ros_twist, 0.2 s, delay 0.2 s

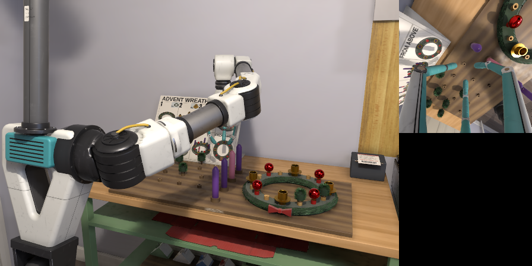R 709 -220 992, 0 0 -100, -98 -18 0, 51, tips 0 -32 199, 28 16 199, -27 16 199. Base. Camera -540 -656 1371, 89 38 -25, 39 -92 -1

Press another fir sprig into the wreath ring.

twist: {linear: {x: 0.070, y: 0.150, z: -0.101}, angular: {x: -0.05, y: 0.01, z: -0.52}}
gripper: {position: 0.050}
thumb: {thumb_x: 0.000, thumb_y: 0.000, thumb_z: 0.000}
index: {index_x: 0.000, index_y: 0.000, index_z: 0.000}
middle: {middle_x: 0.000, middle_y: 0.000, middle_z: 0.000}
cmd_vel: {linear: {x: 0.000, y: 0.000}, angular: {z: 0.00}}
